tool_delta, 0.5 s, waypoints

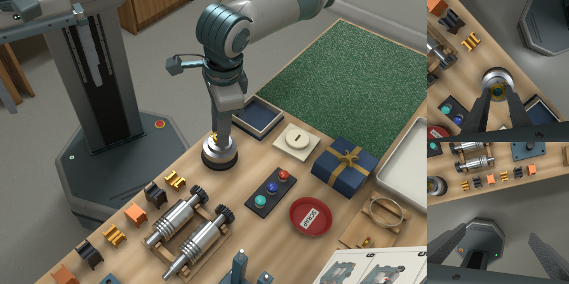R -259 430 451, 0 100 0, -89 0 -47, 128. L 16 616 512, 0 100 0, -25 0 97, 31. Base. Camera 698, 0 78 62, 100 0 0

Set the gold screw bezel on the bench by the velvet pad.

R500499500500500500500 L500500488500500500469 B500500500
